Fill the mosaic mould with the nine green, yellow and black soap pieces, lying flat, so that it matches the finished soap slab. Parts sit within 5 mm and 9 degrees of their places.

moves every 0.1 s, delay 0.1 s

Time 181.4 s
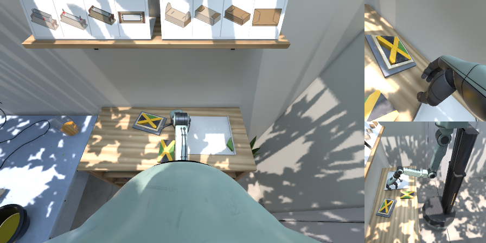C555 R495702378500600499477501597043t519525648i531587650m508588650r487549580e503666268 E500556

R543502488500483500500
R542502487499483500500
R542501488499482500500
R542502488499482499500
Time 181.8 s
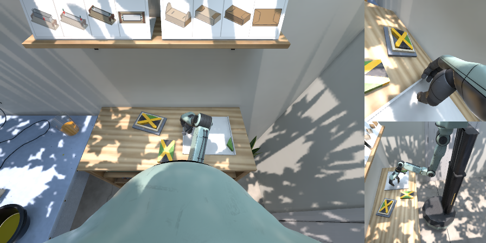C555 R514703373499600499451500587043t519525648i531587650m508588650r487549580e509666269 E500556

R542503488499483499500
R542502488499483500500
R543502488499483500500
R544502488499483499500
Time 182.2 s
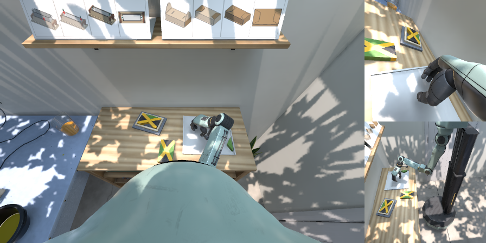C555 R533704367500600500430500571043t519525648i531587650m508588650r487549580e517663275 E500556

R544502488499483499500
R543502488499482499500
R542502488499482499500
R542502488499483499500
